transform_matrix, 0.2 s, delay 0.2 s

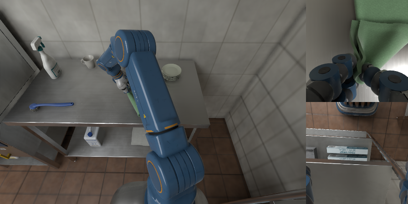R 379 11 1101, 0 0 -100, 0 100 0, 115, tips 0 -72 116, 15 70 117, -15 70 117. L -172 664 1015, 32 14 -94, 2 -99 -14, 0, tips 0 13 117, 16 -9 120, -17 -8 120. Camera -21 76 1633, -1 62 -79, 100 1 0
right matrix: -1.000 0.001 -0.001 0.379 0.001 1.000 0.000 0.011 0.001 0.000 -1.000 1.101; gripper: 0.115; thumb: 0.000 -0.072 0.116; index: 0.015 0.070 0.117; middle: -0.015 0.070 0.117
left matrix: 0.947 0.023 0.321 -0.172 -0.023 -0.990 0.141 0.664 0.321 -0.141 -0.937 1.015; gripper: 0.000; thumb: 0.000 0.013 0.117; index: 0.016 -0.009 0.120; middle: -0.017 -0.008 0.120

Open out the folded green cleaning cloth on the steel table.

right matrix: -1.000 0.001 0.000 0.379 0.001 1.000 0.000 0.011 0.000 0.000 -1.000 1.100
left matrix: 0.933 0.037 0.357 -0.211 -0.030 -0.983 0.181 0.666 0.358 -0.179 -0.916 0.998; thumb: 0.000 0.006 0.113; index: 0.015 -0.005 0.118; middle: -0.015 -0.004 0.118
